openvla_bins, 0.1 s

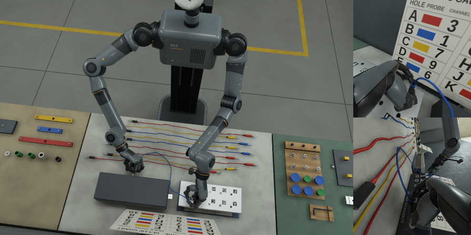R -219 284 1363, -8 95 31, 96 15 -22, 2, tips 16 33 107, 25 56 109, 6 45 63, -14 43 56. L 52 389 1236, -66 58 47, -56 -80 21, 1, tips 17 -33 108, 25 -57 109, 6 -45 64, -14 -43 57. Base. Camera 1394, 3 -44 -90

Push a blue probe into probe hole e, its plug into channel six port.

128 130 127 128 128 128 0 129 130 127 128 127 126 128 128 128 128 128 128 128 129 129 128 128 128 0 129 126 127 128 130 126 128 128 128 128 128 128 128 128 128
